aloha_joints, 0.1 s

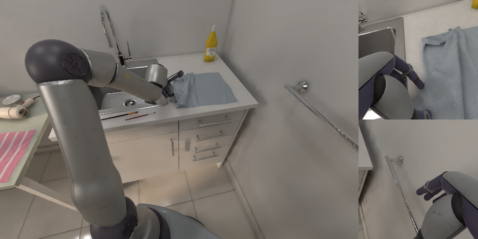R joints -37 -5 97 -43 75 49, 395 -242 1225, 0 0 -100, 98 -20 0, 106, tips 16 -12 136, 28 115 137, 5 116 138, -18 116 134. L joints 8 18 122 -99 23 133, 562 338 935, 23 -30 -93, -65 -76 8, 18, tips 17 -24 137, 25 -80 139, 5 -36 98, -11 -31 88. Head 27 49. Camera 40 36 1442, 59 30 -75, 45 -89 0
[0.143, 0.320, 2.127, -1.722, 0.407, 2.322, 0.17, 0.017, -0.024, 0.137, 0.025, -0.080, 0.139, 0.005, -0.036, 0.098, -0.011, -0.031, 0.088, -0.647, -0.088, 1.697, -0.759, 1.304, 0.855, 1.00, 0.016, -0.012, 0.136, 0.028, 0.115, 0.137, 0.005, 0.116, 0.138, -0.018, 0.116, 0.134, 0.469, 0.848]

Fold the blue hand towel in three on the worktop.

[0.157, 0.327, 2.135, -1.775, 0.400, 2.368, 0.10, 0.017, -0.032, 0.135, 0.024, -0.070, 0.136, 0.005, -0.036, 0.096, -0.011, -0.030, 0.086, -0.648, -0.088, 1.697, -0.760, 1.304, 0.855, 1.00, 0.016, -0.012, 0.136, 0.028, 0.115, 0.137, 0.006, 0.116, 0.138, -0.018, 0.116, 0.134, 0.467, 0.849]
